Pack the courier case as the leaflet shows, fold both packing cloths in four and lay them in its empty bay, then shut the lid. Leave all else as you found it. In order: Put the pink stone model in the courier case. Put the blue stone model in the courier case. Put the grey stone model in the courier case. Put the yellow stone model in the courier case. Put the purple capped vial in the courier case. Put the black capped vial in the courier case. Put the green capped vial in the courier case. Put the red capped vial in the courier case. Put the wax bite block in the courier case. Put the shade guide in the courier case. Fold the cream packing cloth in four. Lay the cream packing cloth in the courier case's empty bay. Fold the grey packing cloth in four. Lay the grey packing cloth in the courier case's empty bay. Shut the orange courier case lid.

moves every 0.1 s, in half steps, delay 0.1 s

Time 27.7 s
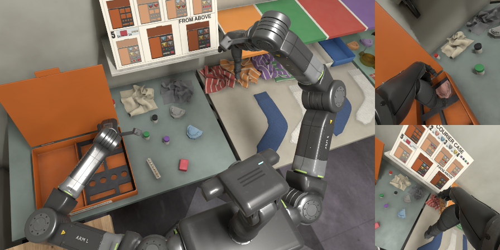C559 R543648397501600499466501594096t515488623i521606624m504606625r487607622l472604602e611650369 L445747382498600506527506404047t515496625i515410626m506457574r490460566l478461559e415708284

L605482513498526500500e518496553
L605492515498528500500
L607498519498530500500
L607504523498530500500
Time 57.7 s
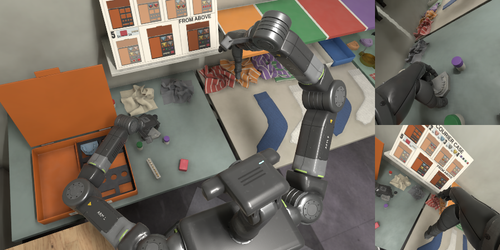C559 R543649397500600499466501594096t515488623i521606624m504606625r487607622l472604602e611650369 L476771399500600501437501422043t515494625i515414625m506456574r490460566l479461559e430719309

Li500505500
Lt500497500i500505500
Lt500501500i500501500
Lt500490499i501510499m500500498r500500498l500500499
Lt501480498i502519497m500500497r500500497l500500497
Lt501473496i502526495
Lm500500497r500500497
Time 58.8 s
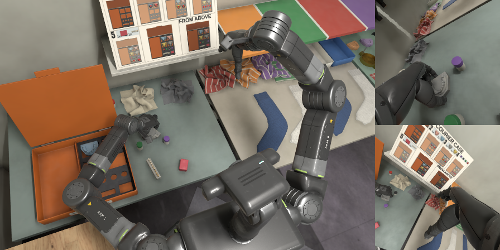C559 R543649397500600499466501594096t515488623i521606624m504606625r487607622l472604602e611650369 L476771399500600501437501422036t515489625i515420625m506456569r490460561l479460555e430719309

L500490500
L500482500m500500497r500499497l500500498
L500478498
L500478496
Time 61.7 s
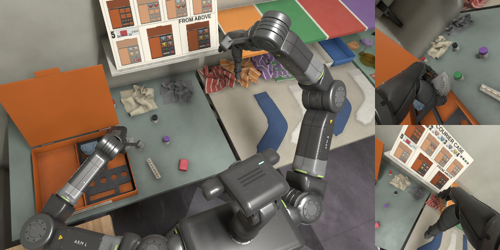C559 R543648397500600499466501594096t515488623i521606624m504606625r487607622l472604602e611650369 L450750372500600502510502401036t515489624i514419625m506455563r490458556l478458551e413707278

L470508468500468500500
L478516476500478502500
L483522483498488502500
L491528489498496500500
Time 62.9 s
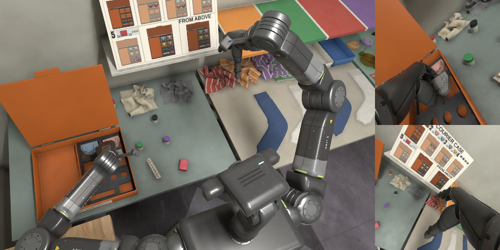C559 R543648397501600499466501594096t515488623i521606624m504606625r487607622l472604602e611650369 L441762364499600501535501406036t515489624i514419625m506455563r490457556l478458550e412708269

L502504500500498500500
L502508502502496500500
L502510502502496500500
L502508500500496502500
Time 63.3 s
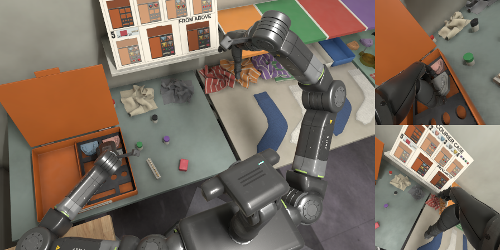C559 R543649397501600499466501594096t515488623i521606624m504606625r487607622l472604602e611650369 L441764364499600502537502407036t515489624i514419625m506455563r490457556l478458550e412709270

L502508498
L502508498
L502508498
L502508498
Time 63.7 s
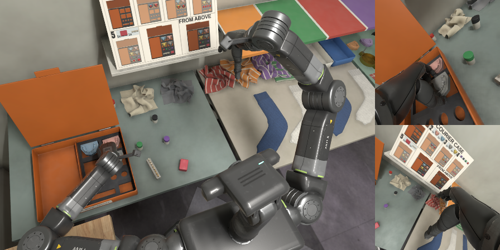C559 R543649397501600499466501594096t515488623i521606624m504606625r487607622l472604602e611650369 L441766364499600501538502408036t515489624i514419625m506455563r490457556l478458550e412710271

L502504498
hold
hold
L504500500
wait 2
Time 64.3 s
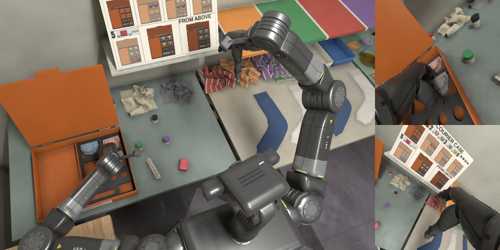C559 R543648397500600499466501594096t515488623i521606624m504606625r487607622l472604602e611650369 L441767364499600501538502408037t514489624i515419625m506455563r490457556l478458550e413711271

hold
Lt501486499i501514499
L502500498t500499500i500501500
Lt500501500i500499500
Lt500502500i500499500
Lt500503500i500499500
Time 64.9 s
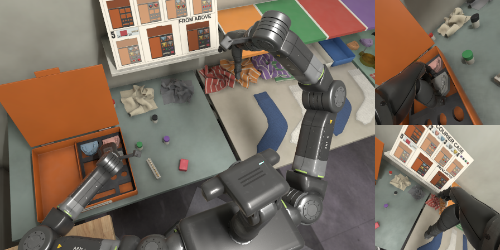C559 R543649397500600499466501594096t515488623i521606624m504606625r487607622l472604602e611650369 L441767364499600501538501408038t514490624i514417625m506455563r490457556l478458550e413711271

Lt500504500i500498500
Lt500505500
Lt500505500
Lt500505500
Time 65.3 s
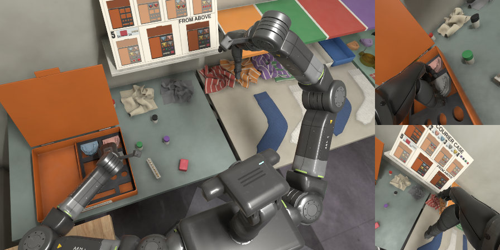C559 R543649397500600499466501594096t515488623i521606624m504606625r487607622l472604602e611650369 L441767364499600501538502408042t514492624i514415625m506455563r490457556l478458550e413711271

hold
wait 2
L502484498
L502466500
L502454500t501499500m500501503r500502502l500501502
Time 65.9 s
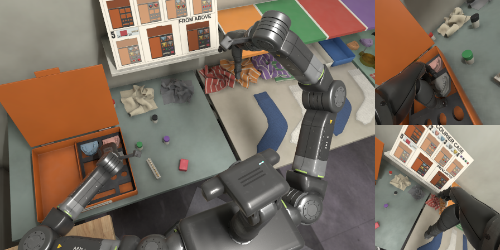C559 R543649397501600499466501594096t515488623i521606624m504606625r487607622l472604602e611650369 L441766364499600501538501408046t514496624i514415625m506455563r490457556l478458550e413711271

L502450498t501497500m500501507r500503504l500501503
L502440498t501496500i501500500m500502508r500502507l501502506
L502430498m500501507l501502505
L502424498m500500505r500500503l500500502
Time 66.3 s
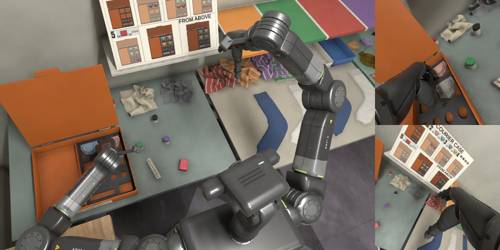C559 R543649397501600499466501594096t515488623i521606624m504606625r487607622l472604602e611650369 L441756364499600501538502408043t515494624i514414625m506457569r490459560l478460554e412708271

L502428498r500500502l500500502e496472504
L502454498r500500502
L502480498l501501503
Lr500500502l501500502
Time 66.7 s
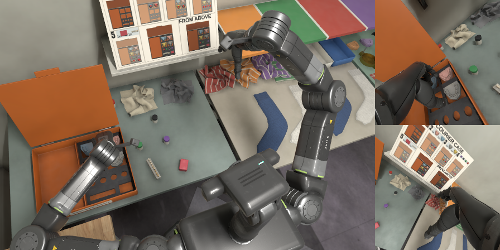C559 R543649397501600499466501594096t515488623i521606624m504606625r487607622l472604602e611650369 L441743364499600502538502408042t515493624i515415625m506457574r490459564l478461557e411703272

hold
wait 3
L504498500
hold
hold
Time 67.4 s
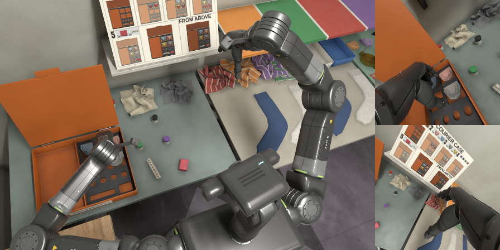C559 R543648397501600499466501594096t515488623i521606624m504606625r487607622l472604602e611650369 L442742364499600501538502408042t515493624i515415625m506457574r490459566l479461559e411703272

hold
Lt505497501i500496500m500500501
Lt527483500i502481497m499501515r500501507l500500501
Lt550460489i505466490m497472546r498493532l500501513
Lt552438471i508456480m497419545r494453553l492480540
L502498498t526427455i509464479m499397517r491408534l483438539
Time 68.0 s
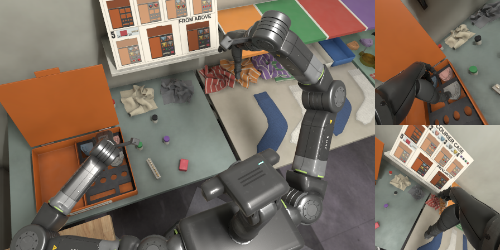C559 R543649397501600499466501594096t515488623i521606624m504606625r487607622l472604602e611650369 L442743364499600501538502408036t541478624i517397623m505456592r491461576l479462562e411703272

Lt492436457i507480486m501420488r490407503l478421515
Lt486464474i504491492r499438479l486439491
Lt492489492i500500501m500493494l495475487
Lt498508507i494521516m499519511r503502502l500496496
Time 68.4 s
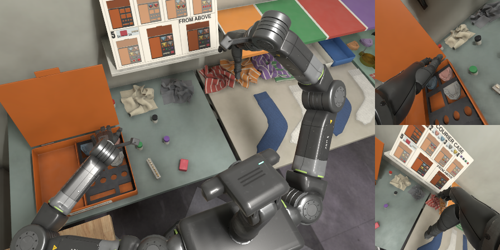C559 R543649397501600499466501594096t515488623i521606624m504606625r487607622l472604602e611650369 L441743364499600501538502408026t563400575i526362603m505354610r480364605l459388595e411703272

Lt493522514i490555527m499567515r503544520l502517509
Lt480534513i493578521m501596483r506589503l512559507
Lt468543503i497569507m502580458r507590465l517573482
Lt470537493m502539455r505557447l514557460
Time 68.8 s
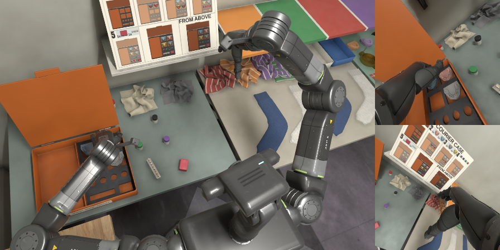C559 R543649397501600499466501594096t515488623i521606624m504606625r487607622l472604602e611650369 L442743364499600501538502408000t553418588i517409628m504418623r485403620l463405601e411703272

Lt480523493i500515497r502517460l509522464
Li500506498m501502493l504504484
Lt494504498i500503499m500500495l501500494
Lt497501498m500500496 B502497500
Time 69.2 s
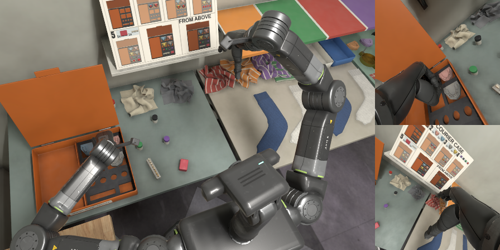C559 R543649397501600499466501594096t515488623i521606624m504606625r487607622l472604602e611650369 L441743364499600501538502408000t524454583i517449625m506457578r490460567l477461564e411703272

Lt498502499i500502500 B508489500
Lt499501498i500501500 B517477501
B525466501
B531458501
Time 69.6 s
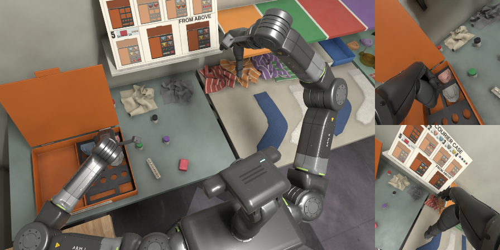C559 R545648400501600500466500594096t515488623i521606624m504606625r487607622l472604602e615650374 L444742368499600502538502408000t521456581i517452625m506456574r490460567l478461560e415703277

B534453500
B534453501
B532457501
R495494488502500500500 B527463501
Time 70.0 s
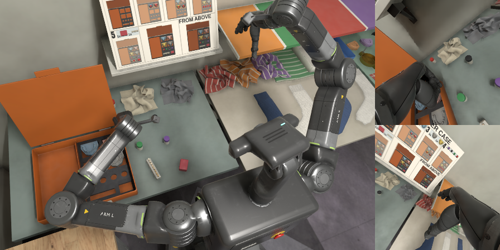C559 R560649423500600499466501594096t515488623i521606624m504606625r487607622l472604602e628650394 L459743390498600501538502408000t521456580i517452624m506457574r490460567l478461560e428703297

R497494490 B520472500
B512483500
hold
hold
